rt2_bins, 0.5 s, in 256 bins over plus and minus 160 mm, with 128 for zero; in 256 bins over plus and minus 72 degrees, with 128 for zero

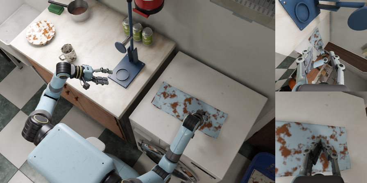R 631 -323 23, 60 -11 -79, 11 -97 21, 0. L 452 171 255, 58 -62 -53, 55 -19 81, 52. Camera 66 -386 1432, 31 30 -90, 58 -81 -7

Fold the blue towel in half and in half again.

0 128 128 123 128 128 128 255 128 128 128 128 128 128 127
